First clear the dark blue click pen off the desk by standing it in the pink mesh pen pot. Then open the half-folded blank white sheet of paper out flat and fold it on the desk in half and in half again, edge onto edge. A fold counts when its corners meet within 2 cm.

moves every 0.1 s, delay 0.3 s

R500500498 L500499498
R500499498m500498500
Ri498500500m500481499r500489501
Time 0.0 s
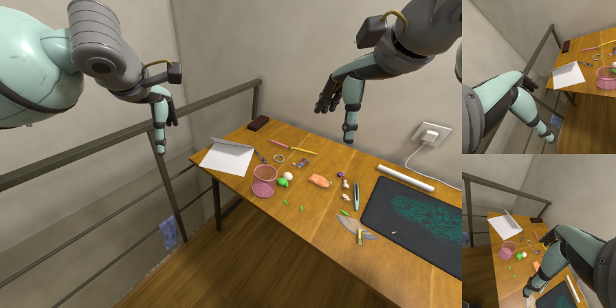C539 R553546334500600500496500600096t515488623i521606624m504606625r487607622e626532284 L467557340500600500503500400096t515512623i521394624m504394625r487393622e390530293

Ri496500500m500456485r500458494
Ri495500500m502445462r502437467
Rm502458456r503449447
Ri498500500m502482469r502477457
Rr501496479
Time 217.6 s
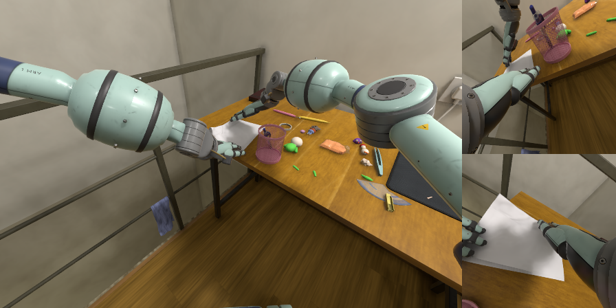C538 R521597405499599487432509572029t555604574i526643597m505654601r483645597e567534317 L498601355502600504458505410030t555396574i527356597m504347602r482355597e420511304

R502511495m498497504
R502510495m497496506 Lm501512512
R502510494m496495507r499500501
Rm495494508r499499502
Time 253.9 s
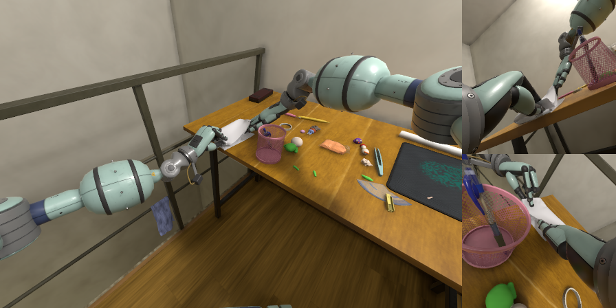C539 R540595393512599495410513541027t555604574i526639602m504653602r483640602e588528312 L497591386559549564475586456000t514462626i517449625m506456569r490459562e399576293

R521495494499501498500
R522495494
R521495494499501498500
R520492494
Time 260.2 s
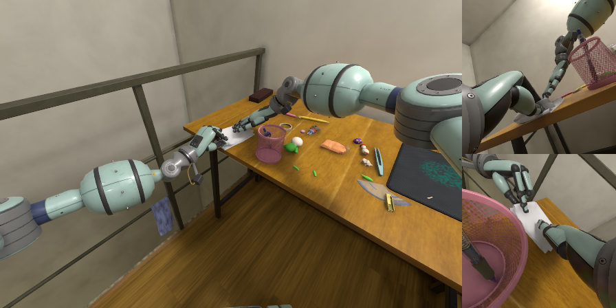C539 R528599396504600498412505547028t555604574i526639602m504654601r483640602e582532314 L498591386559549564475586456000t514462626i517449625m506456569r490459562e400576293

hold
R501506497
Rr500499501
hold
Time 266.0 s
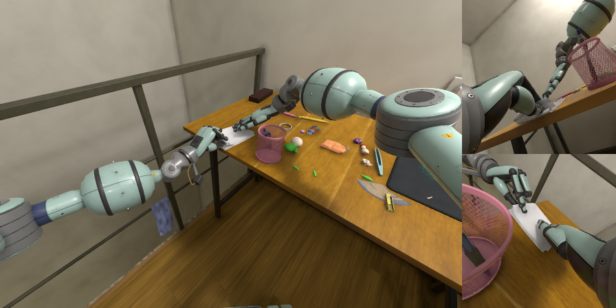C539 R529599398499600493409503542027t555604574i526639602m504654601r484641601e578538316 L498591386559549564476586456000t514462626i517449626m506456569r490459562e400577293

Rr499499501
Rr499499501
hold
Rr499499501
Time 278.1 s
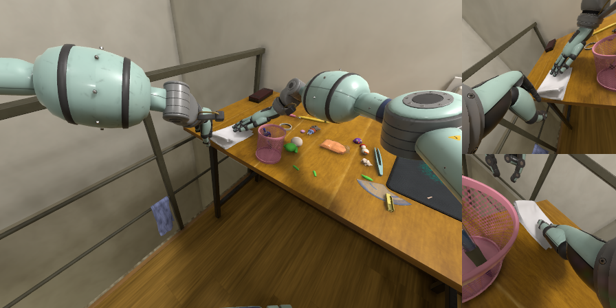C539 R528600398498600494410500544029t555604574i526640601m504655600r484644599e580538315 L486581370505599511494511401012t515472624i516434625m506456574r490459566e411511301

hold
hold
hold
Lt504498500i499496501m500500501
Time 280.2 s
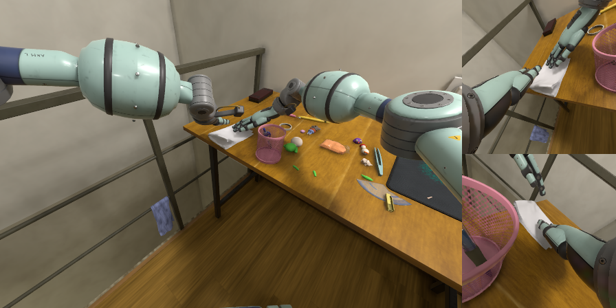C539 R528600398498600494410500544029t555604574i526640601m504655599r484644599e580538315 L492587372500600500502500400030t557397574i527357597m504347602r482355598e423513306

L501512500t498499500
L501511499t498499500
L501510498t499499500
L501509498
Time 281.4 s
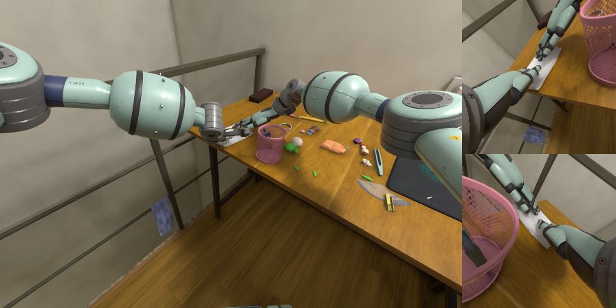C538 R528600398498600494410501544029t555604574i526640601m504655599r484644599e580538315 L494600373500600502504502400030t557397574i527357597m502345600r482354596e427520309

Lm503503505
Lt499499500m504504505r501503504
Lt501500500m504505506r501504504
R501505496 Lt501500500m504505506r501504505
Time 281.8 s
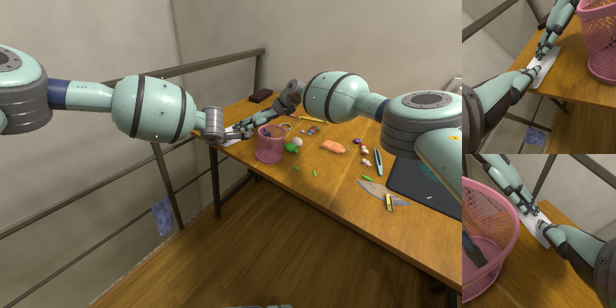C538 R528600398498600494410501544029t555604574i526640601m504655599r483644599e580538316 L495601373500600503504503400031t556396574i527357597m502344599r482353595e427521310

Lt500500501m504505507
Lt499500500m505506507r501504505
hold
hold
Lm505506507r500504504
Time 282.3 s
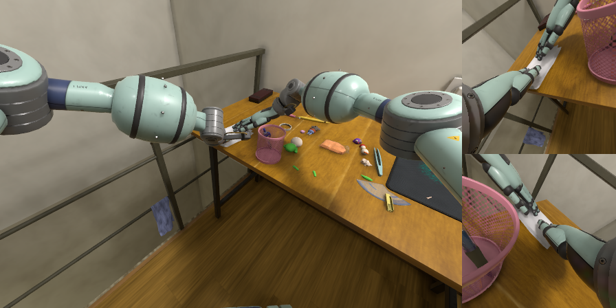C538 R528600398498600494410501544029t555604574i526640601m504655599r483644599e580538316 L495601373500600504504504400031t556396574i527357597m503345600r482354596e427521310

Lm505507507
L500505498
L500504498m506507507
L501502497
L501499497m505507508
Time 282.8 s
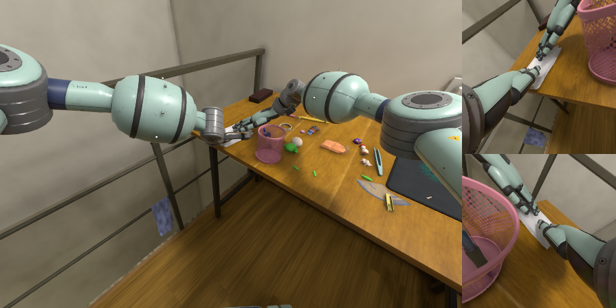C538 R528600398498600494410501544029t555604574i526640601m504655599r483644599e580538316 L494601373500600504504504400030t555396574i527357597m503346601r483355598e427521310

L501496498m505507508r499503502
L500494498e504501501
L500492498r499501500
L500490498r499500500
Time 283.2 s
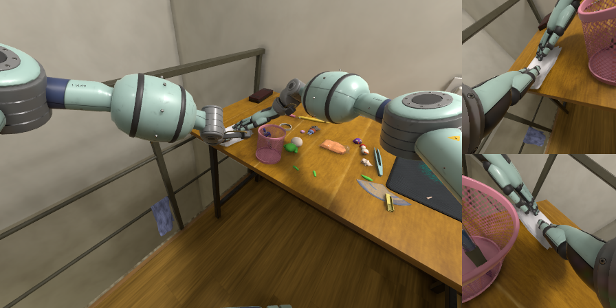C538 R528600398497600494410500544028t555604574i526640601m504655599r484644599e580538315 L494600373500600503504503400029t555396574i527357597m505347602r483357599e427520309

L498487499m500501501r499499499
L497485498m497498497r500497498
L495483497m496495495
L493482496m496495495
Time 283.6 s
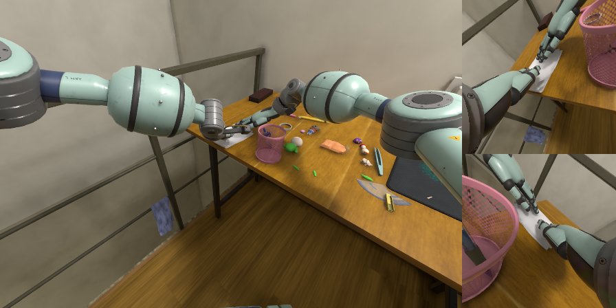C539 R528600398497600494410500544029t555604574i526640601m504655599r484644599e580538315 L495596372500600501503501400027t555396574i527357597m509352608r482358600e426517308

L490482495
L489482493m499499499e493494496
L490485494
L493489496
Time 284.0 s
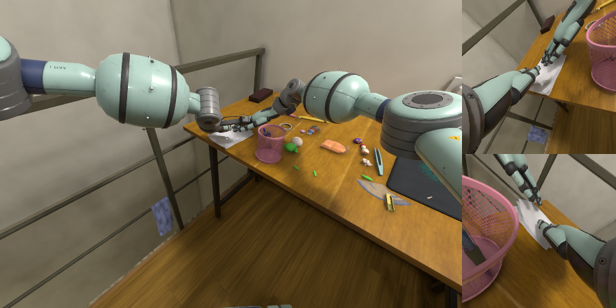C539 R528600398497600494410500544029t555604574i526640601m504655599r484644599e580538315 L492589371500600500503500400029t555396574i527357597m505347603r482355598e423514306

L496495498
hold
hold
hold
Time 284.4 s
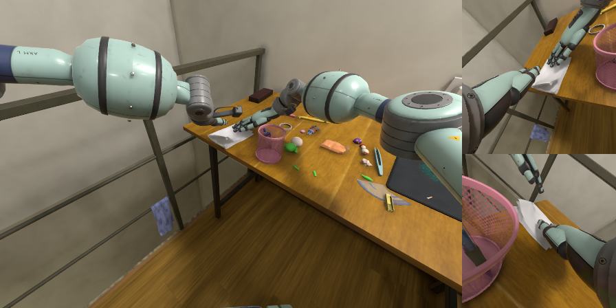C538 R528600398497600494410500544029t555604574i526640601m504655599r484644599e580538315 L489584370500600500503500400029t555396574i527357597m504347602r482355598e419510304

L500500499
hold
L499500499500503500500
L497500499500507500500
L495499499500512500500
L493499498500515500500
L492499498500517500500
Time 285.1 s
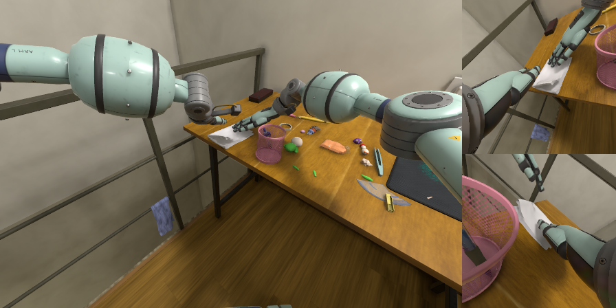C539 R528600398497600494410500544029t555604574i526640601m504655599r484644599e580538315 L488584369500600500500500400029t555396574i527357597m504347602r482355598e418511303

L492499498500518500500e486510498
L493499498500519500500e487510498
L493500499500519500500e488513499
L493500499499519499500e490514500
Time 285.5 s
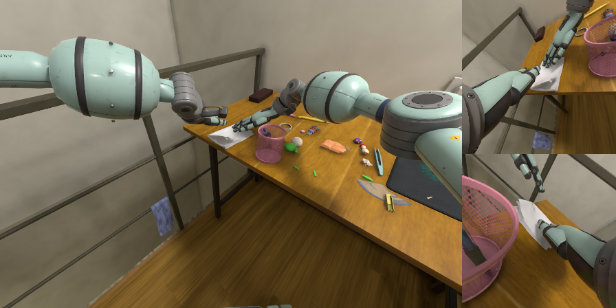C539 R528600398497600494410500544028t555604574i526640601m504655599r484644599e580538315 L485583369500600501479501402029t555396574i527357597m504347602r482355598e410513301

L492500498499519499500
L492499498500519500500
L492500498500518500500
L494502498500515500500
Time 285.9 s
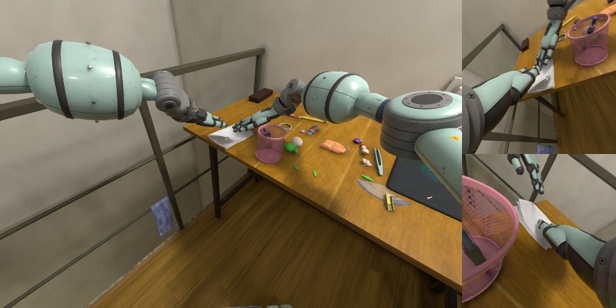C539 R528600398497600494410500544028t555604574i526640601m504655599r484644599e580538315 L483583369500600500453500412029t555396574i527357597m504347602r482355598e404516299

L496506498499512500500
L499511498499508500500
L500515498
L501515498
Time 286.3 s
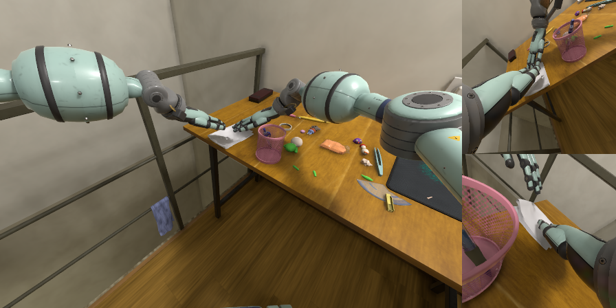C539 R528600398497600494410500544028t555604574i526640601m504655599r484644599e580538315 L480584369500600501433501426029t555396574i527357597m504347602r482355598e400521298

L501514497
L501513497e506509506
L500512497e507506506
L500511497e505508505
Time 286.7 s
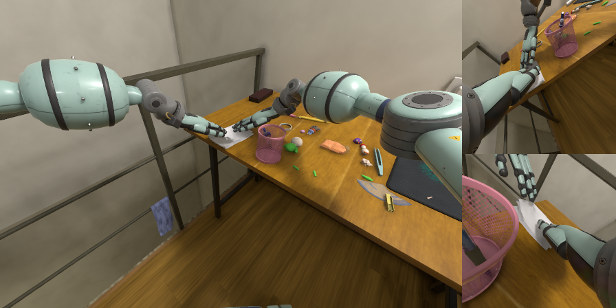C539 R528600398497600494410500544028t555604574i526640601m504655599r484644599e580538315 L480589368500600500430500429029t555396574i527357597m504347602r482355598e399524299

L500511496
L499511496
L499510498
L500510498
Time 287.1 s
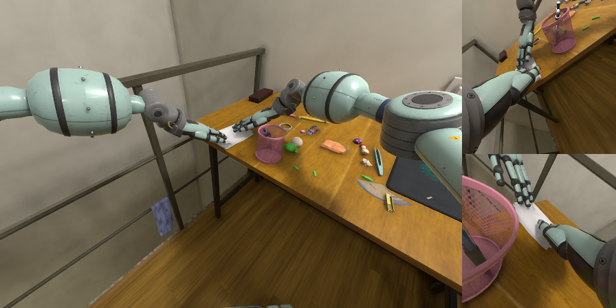C539 R528600398497600494410500544029t555604574i526640601m504655599r484644599e580538315 L480595367500600500430500429029t555396574i527357597m504347602r482355598e400525299

L500510498
L499510498500500501500i500500501
L499510498
L499509498m500501500
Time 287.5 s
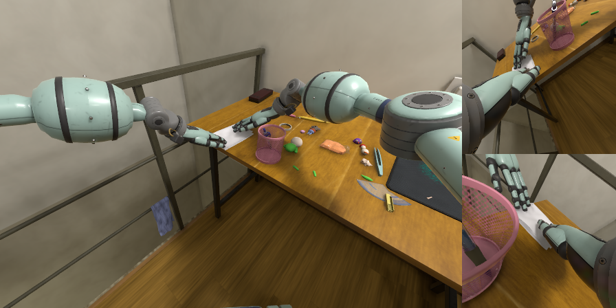C538 R528600398497600494410500544029t555604574i526640601m504655599r484644599e580538315 L480598367501600500430501429030t555396574i527356596m504346602r482354596e399527299

L499509498i500503504r500503503
Lm500502502r500504504
Li500504505
Lm500503504r500504505
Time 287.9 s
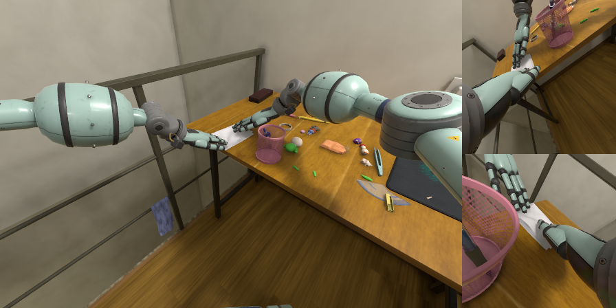C538 R528600398498600494410500544029t555604574i526640601m504655599r483644599e580538316 L480600367502600502430503429032t555396574i527354594m504345600r482353595e399528300

Li501504505
Lm500504504r500504505
Li501504504
Li500503502m500504505r500504505
Li500503502r500504505
hold
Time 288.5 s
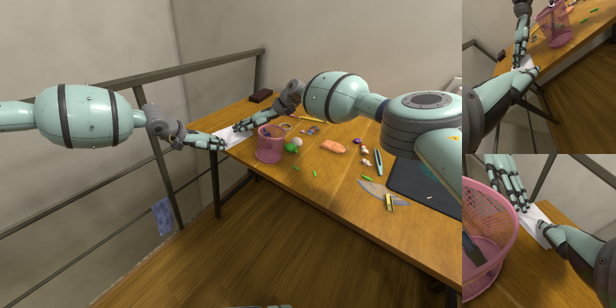C538 R528600398498600494410500544029t555604574i526640601m504655599r483644599e580538316 L480600367502600503429504429030t555396574i527356597m504345600r482354596e399528300

Lm500505505
Li500502503r500504504
Lm500505506r500504504
L499505497
L498503497
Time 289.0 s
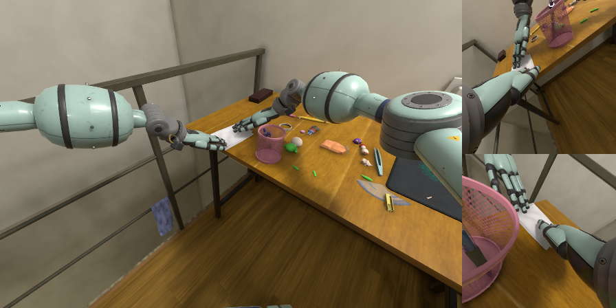C538 R528600398498600494410500544029t555604574i526640601m504655599r483644599e580538315 L480600367502600503429504429030t555396574i527357597m504346600r482355598e399528300

L499500498
L499498498m501506506
L499496498i501501501r500503503
L499493498
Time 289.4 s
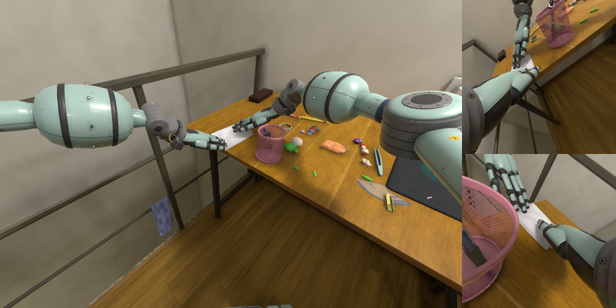C538 R528600398497600494410500544029t555604574i526640601m504655599r484644599e580538315 L480600367502600502429503429029t555396574i527358598m504346602r482356598e399528299

L499491498m501503503r500501501
L499488499i500498498
L499486499m500500501r500498498
L499484500m500498498r500497497e505496502
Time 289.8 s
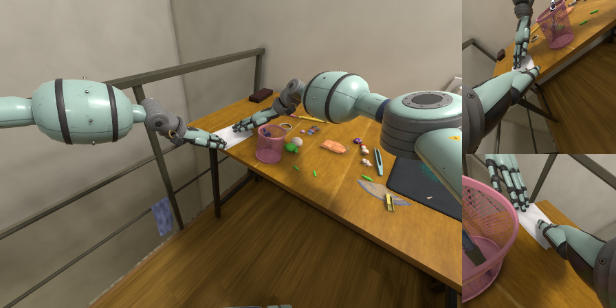C539 R528600398497600494410500544029t555604574i526640601m504655599r484644599e580538315 L479597367500600501430501429027t555396574i527359599m505350606r483358601e399527299

L499483500500497500500m499497496
L500482500500494500500m499497496
L501483499500489500500
L502484499500486500500
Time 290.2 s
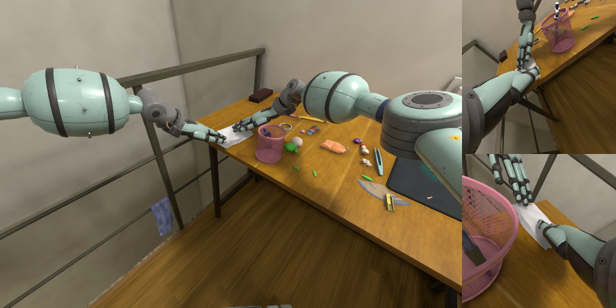C539 R528600398497600494410500544029t555604574i526640601m504655599r484644599e580538315 L479591367500600500431500428028t555396574i527357597m505349605r482355598e399523298

L503485499500485500500
L503487499500487500500
L502490499500490500500
L501494499500494500500
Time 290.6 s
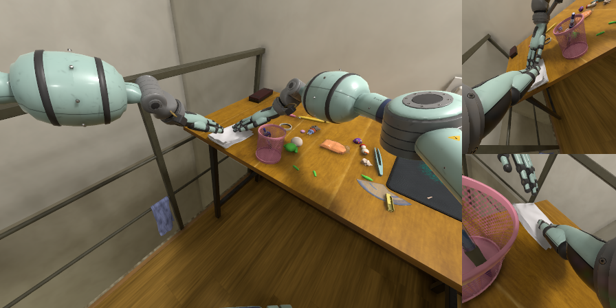C539 R528600398497600494410500544029t555604574i526640601m504655599r484644599e580538315 L479584367500600500445500417030t555396574i527357597m504347602r482355598e400517297

hold
hold
L500500499
hold
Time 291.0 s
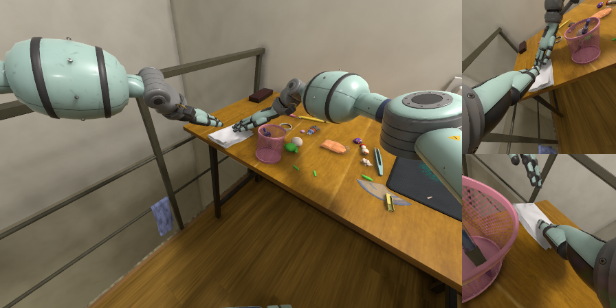C539 R528600398497600494410500544029t555604574i526640601m504655599r484644599e580538315 L480581367500600500453500412030t555396574i527357597m504347602r482355598e402515297

L501500498500501500500
L503501495500503500500
L506504491500507500500e505505505
L510506487500511500500
L514507483500514500500
L515509482500515500500
L512511484500514500500
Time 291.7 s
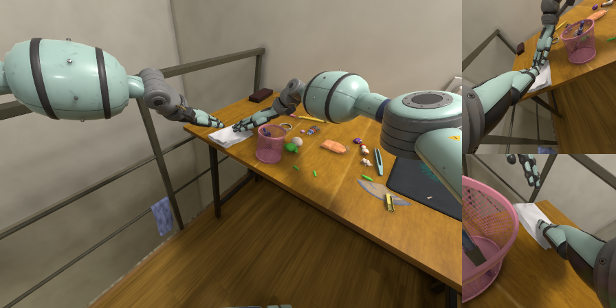C539 R528600398497600494410500544029t555604574i526640601m504655599r484644599e580538315 L482582365500600500447500415030t555396574i527357597m504347602r482355598e402515297

L509512488500509500500
L505514492500505500500
L503514495
L501514497
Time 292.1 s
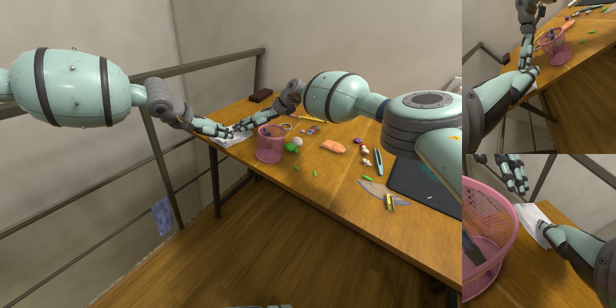C539 R528600398497600494410500544029t555604574i526640601m504655599r484644599e580538315 L487586358500600500431500427030t555396574i527357597m504347602r482355598e401518298

L500513498
L500512497
L500510497e506507506
L500510497
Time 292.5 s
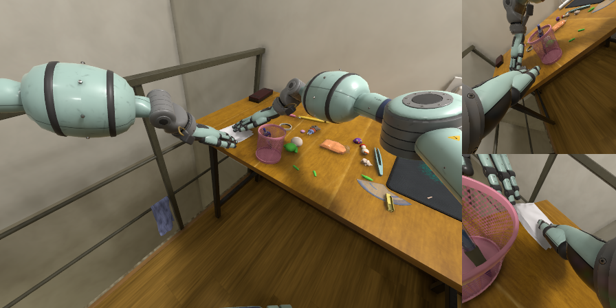C539 R528600398497600494410500544029t555604574i526640601m504655599r484644599e580538315 L488592357500600501429500429030t555396574i527357597m504347602r482355598e401521299

L500510498
L500511498
L500509499
L500509499
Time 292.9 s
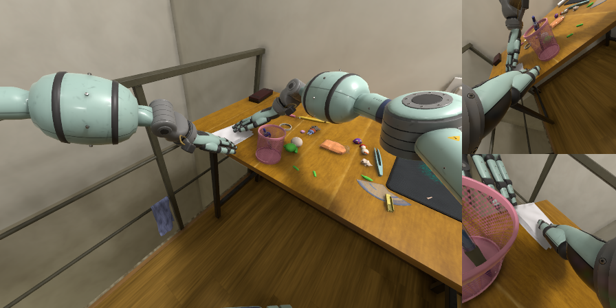C539 R528600398497600494410500544029t555604574i526640601m504655599r484644599e580538315 L488597356500600501430501429030t555396574i527357597m504347602r482355598e401523300

L500509499
L500509498r500503503
L500508498
L500507498r500503504
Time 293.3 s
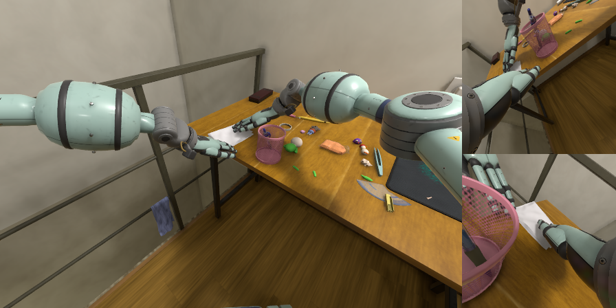C538 R528600398497600494410500544029t555604574i526640601m504655599r484644599e580538315 L488600356501600501429501429030t555396574i527357597m504347602r482353595e401525300

Lr500504504
L499505498m501502503
Lr500504505
L499505498497500502500m501503504r500504505
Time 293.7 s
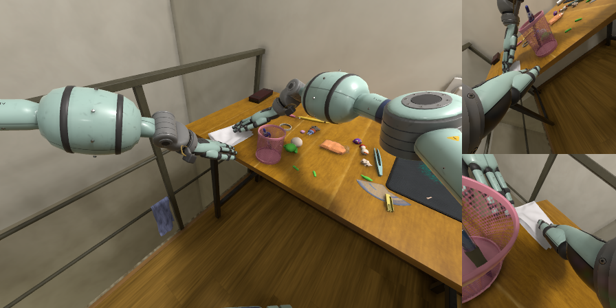C538 R528600398498600494410500544029t555604574i526640601m504655599r484644599e580538316 L488601357502600503429503429031t555396574i527356597m504344599r482353595e401526300

Li499500499m501505506r500505506
Li499500500
Lm501505506r500506506
Lm501506507
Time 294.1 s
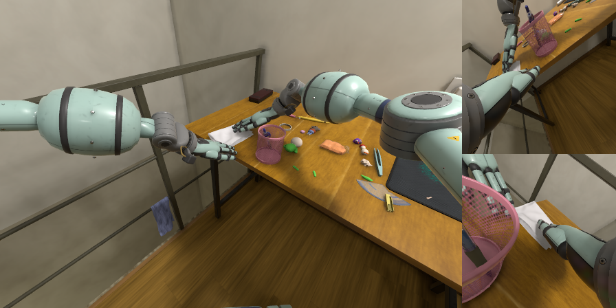C538 R528600398498600494410500544029t555604574i526640601m504655599r484644599e580538316 L488601357502600503429503429031t555396574i527356597m504344599r482353595e401526300

Lr500506506
R501503496 Lm501506507
R501502496
R501500496 Lm501506507r500505506
R501498496
R501496496 Lr500505506
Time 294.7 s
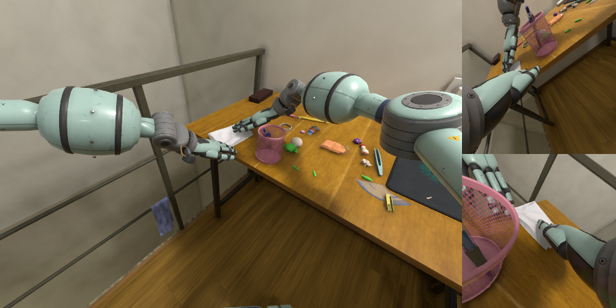C538 R528600398498600494410501544028t555604574i526640601m504655600r484644599e580538315 L488601357502600503429503429031t555396574i526356597m504345600r482355597e401526300

R501494496
R501493496
R500491496 Lr500505506
R500489497
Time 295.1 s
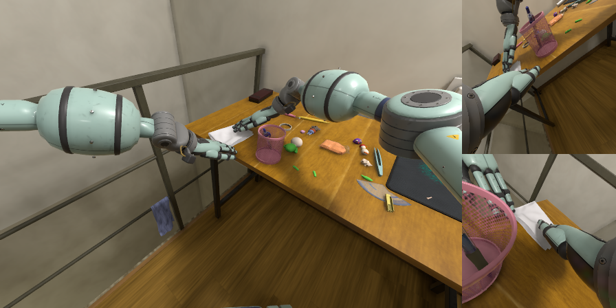C539 R528599397499600493410502544027t555604574i526639602m504654601r483642601e580537315 L488601357502600503429504429030t555396574i526356597m504345601r482355597e401526300

R500486497 Lm501506506
R501484497
R502482496500501500500 Lm501507507r500505504
R503480496500502500500 L499506497
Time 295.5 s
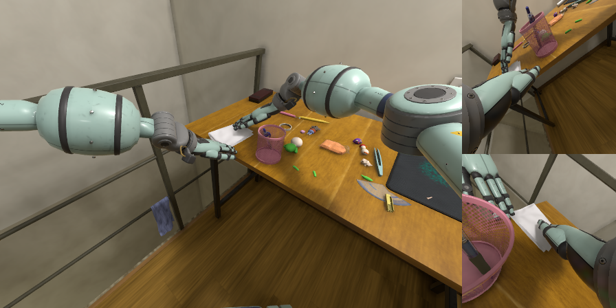C539 R528595397500600492410503544027t555604574i526639602m504653602r483641601e580535315 L488601357502600503429504429030t555396574i526356597m504346601r482355598e401526300

R502485496
R501493496
Lm501507508
hold
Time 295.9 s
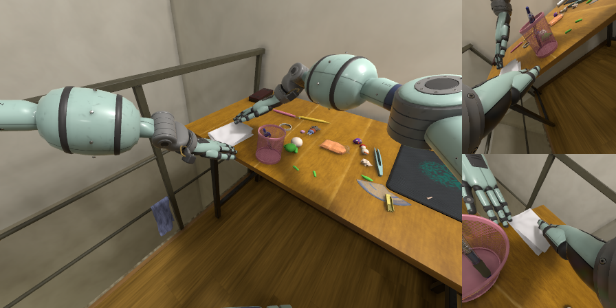C539 R529588397500600492411503545027t555604574i526639602m504653602r483641601e581530314 L488601357502600503429504429030t555396574i526356597m504346601r482356598e401526300

L500500499500500500500r500503504
Lm501508508
hold
Lr500499499
